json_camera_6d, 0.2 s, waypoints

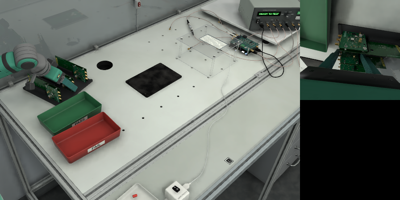R -354 -67 1384, 26 30 92, -85 -38 37, 84. Camera 916, 3 -75 -66
{"arm": {"position": [-0.354, -0.067, 1.384], "rotation": [-0.458, 0.874, -0.159, -0.849, -0.378, 0.368], "gripper": 0.084}}

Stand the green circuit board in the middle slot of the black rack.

{"arm": {"position": [-0.354, -0.067, 1.384], "rotation": [-0.458, 0.875, -0.159, -0.850, -0.378, 0.367], "gripper": 0.101}}
